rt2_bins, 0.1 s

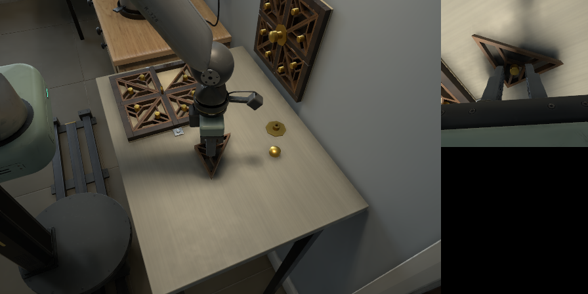R 476 -206 856, 0 0 -100, -34 -94 0, 30. Camera 309 -608 1403, 27 56 -79, 92 -39 4

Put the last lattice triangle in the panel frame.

0 128 128 127 128 128 128 185
